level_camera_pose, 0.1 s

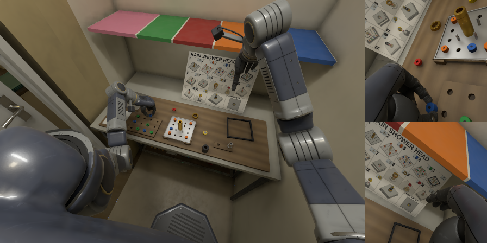R 202 317 445, 0 100 0, 39 0 92, 96, tips 15 -12 123, 21 106 124, 4 106 125, -13 107 122, -28 104 102. L -185 618 525, 0 100 0, -89 0 -46, 6, tips 15 -31 124, 16 -59 126, 7 -44 67, -10 -41 59, -21 -41 54. Camera 689, 0 80 61, 100 0 0
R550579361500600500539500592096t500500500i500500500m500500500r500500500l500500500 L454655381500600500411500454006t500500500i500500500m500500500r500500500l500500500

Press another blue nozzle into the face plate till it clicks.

L462654380500600500411500454000t501495499i501505499
